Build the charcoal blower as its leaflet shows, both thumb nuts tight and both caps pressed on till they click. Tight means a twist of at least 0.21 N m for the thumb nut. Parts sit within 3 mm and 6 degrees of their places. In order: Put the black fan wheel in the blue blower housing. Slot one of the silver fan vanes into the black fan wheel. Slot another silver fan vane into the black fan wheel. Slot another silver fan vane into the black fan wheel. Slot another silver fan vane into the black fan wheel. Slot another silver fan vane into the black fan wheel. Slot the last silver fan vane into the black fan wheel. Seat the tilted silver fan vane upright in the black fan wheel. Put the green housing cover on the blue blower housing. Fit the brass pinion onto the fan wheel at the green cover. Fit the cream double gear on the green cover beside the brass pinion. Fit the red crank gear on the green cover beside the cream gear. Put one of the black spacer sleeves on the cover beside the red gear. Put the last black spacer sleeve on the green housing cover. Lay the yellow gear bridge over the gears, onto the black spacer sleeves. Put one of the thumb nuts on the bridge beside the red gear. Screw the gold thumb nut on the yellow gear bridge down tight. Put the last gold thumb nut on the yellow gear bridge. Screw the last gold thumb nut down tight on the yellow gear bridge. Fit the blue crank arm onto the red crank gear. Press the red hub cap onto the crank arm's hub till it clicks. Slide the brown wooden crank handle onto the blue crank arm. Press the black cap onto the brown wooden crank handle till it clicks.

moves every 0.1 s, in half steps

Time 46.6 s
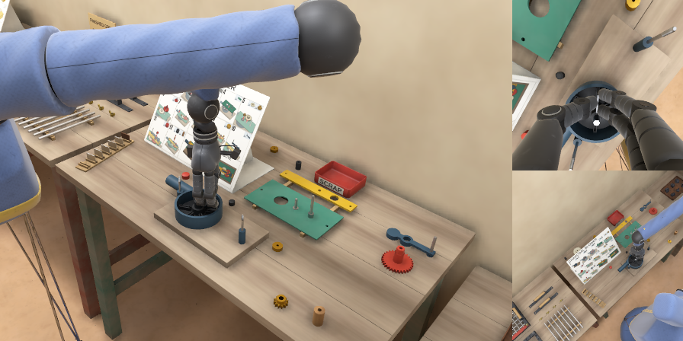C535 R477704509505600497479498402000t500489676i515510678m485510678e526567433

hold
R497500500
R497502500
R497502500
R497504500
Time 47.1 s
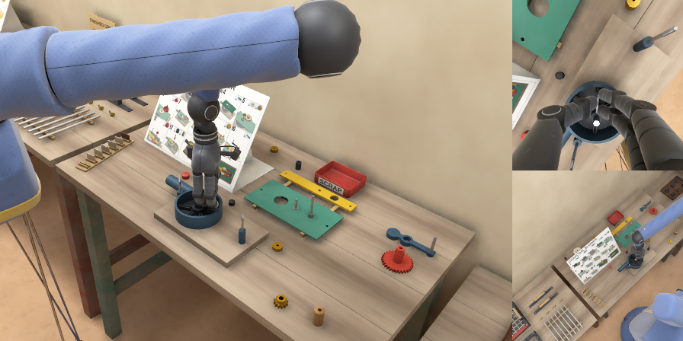C535 R478705508505600497479498402000t500489676i515510678m485509678e526567433

R497496500
hold
hold
hold
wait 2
R497496500499498496500
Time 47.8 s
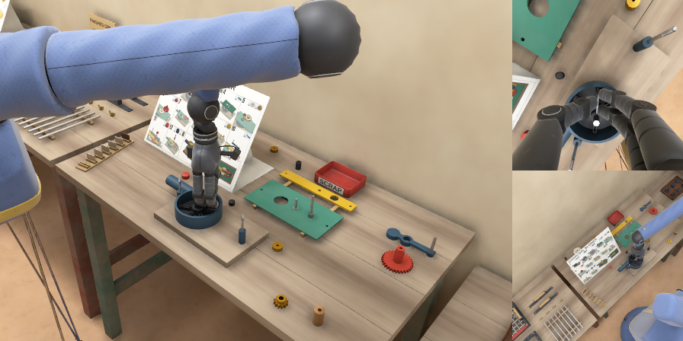C535 R477704508505600497479498402000t500489676i515510678m485510678e526567433

R497496500498498491500
R497496500495498488500
R496498501496500487500
R496500501498500489500
R494500500498500489500
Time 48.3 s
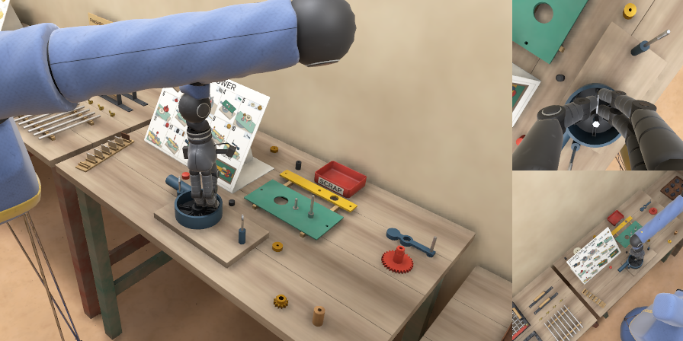C535 R478704508514599495480498402000t500489676i515510678m485510678e526566442

R493500501498500489500
R493502501498500489500
R493502501
hold
R497500500499500499500
